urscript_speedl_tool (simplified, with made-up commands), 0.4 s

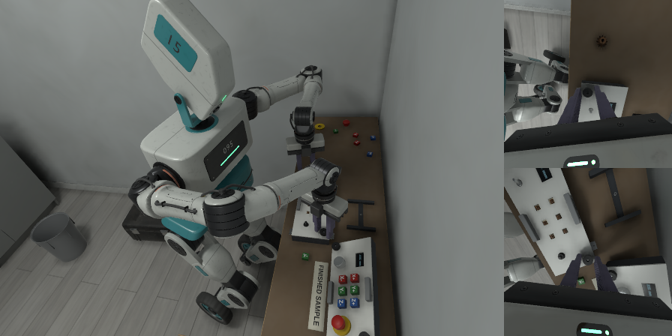R 100 815 569, 0 100 0, 72 0 -69, 32. L 82 814 838, 0 100 0, 100 0 0, 33. Base. Camera 868, -11 67 74, 99 16 0

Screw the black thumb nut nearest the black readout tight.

right: speedl(in_tool([0.001, -0.001, -0.001, 0.00, 0.00, -2.26]), a=5)
right: rq_move(191)
left: speedl(in_tool([0.000, -0.002, 0.001, 0.00, 0.01, -2.24]), a=5)
left: rq_move(190)
set_base([0.000, 0.000, 0.000])
